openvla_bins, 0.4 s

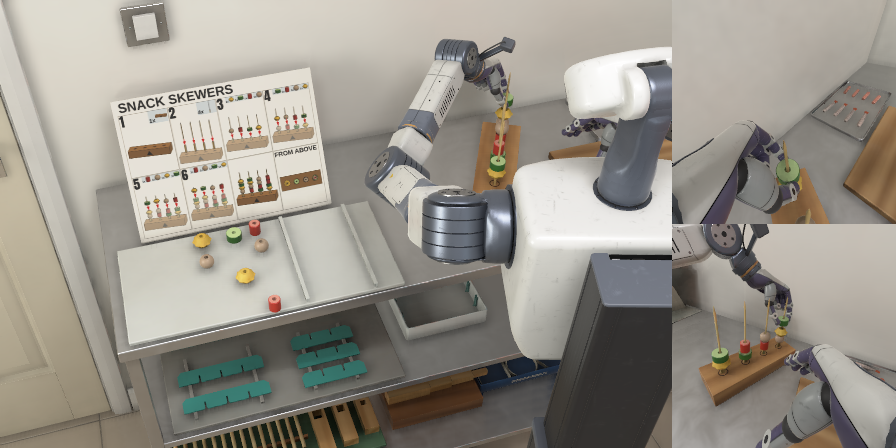R 512 -154 1747, -47 65 60, -30 -75 59, 96, tips 15 -12 123, 21 106 124, 4 106 125, -13 107 122, -28 104 102. L 381 -285 1889, 51 69 52, -21 68 -70, 15, tips 15 -26 124, 15 -68 125, 6 -45 64, -10 -42 57, -22 -41 52. Base. Camera 1261, -1 -72 -69

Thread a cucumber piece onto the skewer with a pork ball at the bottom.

128 128 128 128 128 128 255 128 128 128 128 128 128 128 128 128 128 128 128 128 128 128 128 134 134 128 128 128 0 128 128 128 128 128 128 128 128 128 128 128 128 128 128 128 128 128 128
